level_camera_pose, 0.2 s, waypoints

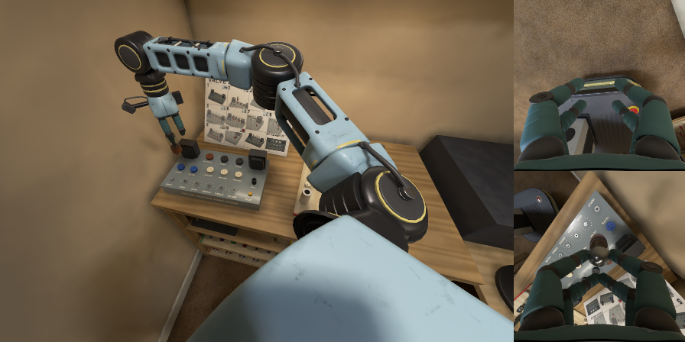R -257 342 440, -1 100 0, -52 -1 85, 23, tips 19 -20 130, 19 19 131, -19 5 126, -19 -6 126. L -215 981 -310, 7 99 -7, -60 10 79, 40, tips 19 28 131, 19 -28 131, -19 -28 131, -19 27 131. Base. Head -47 50. Camera 1399, 0 77 64, 100 0 0
R436586360499600500448499585023t500500500i500500500m500500500r500500500 L446745173507599493440510579040t500500500i500500500m500500500r500500500 B500500500 E500500

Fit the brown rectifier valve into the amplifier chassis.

R436586361499600500447499585008t500520492i500467483m500484491r500516491 Lm500499500r500501500
